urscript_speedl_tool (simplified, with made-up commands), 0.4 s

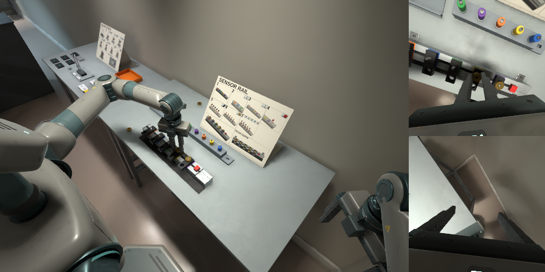R 328 570 166, 0 100 0, 7 0 -100, 128. L -134 735 638, 0 100 0, 96 0 -28, 26. Base. Camera 814, -1 71 70, 100 1 0

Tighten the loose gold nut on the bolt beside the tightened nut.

right: speedl(in_tool([0.000, 0.000, 0.000, 0.00, 0.00, 0.00]), a=5)
right: rq_move(0)
left: speedl(in_tool([0.000, 0.000, 0.001, -0.01, 0.01, 2.09]), a=5)
left: rq_move(219)
set_base([0.000, 0.000, 0.000])
